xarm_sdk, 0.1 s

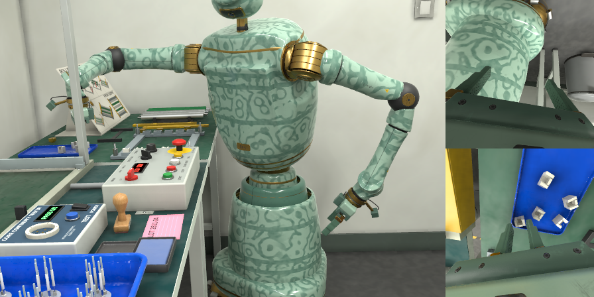R 568 -351 802, 0 0 -100, -42 -91 0, 27. L 28 258 485, 23 -59 -78, 93 37 -1, 110. Base. Camera 1360 1050 1165, -70 -67 -25, -68 73 -4
right.set_servo_cartesian([567.6, -350.8, 802.0, -179.8, 0.1, -24.8])
right.set_gripper_position(208)
left.set_servo_cartesian([27.8, 258.2, 484.9, -179.4, 39.2, 112.1])
left.set_gripper_position(850)
base.move(0.0, 0.0, 0.0)

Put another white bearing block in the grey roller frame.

right.set_servo_cartesian([567.5, -351.0, 791.2, -179.8, 0.0, -24.6])
base.move(-0.1, 0.1, 0.0)
